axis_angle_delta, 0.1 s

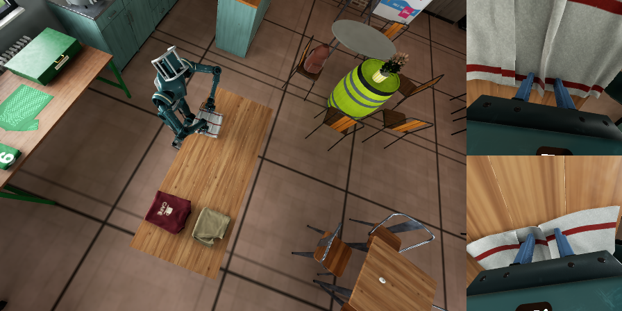R 392 -130 798, 0 0 -100, -100 -8 0, 40. L 360 133 796, 0 0 -100, -100 -9 0, 40. Base. Camera 772 -1033 2724, 1 37 -93, 93 34 15

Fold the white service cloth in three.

right position: 0.0 0.0 -0.2
left position: 0.0 0.0 -0.1
base: 0.0 0.0 0.0
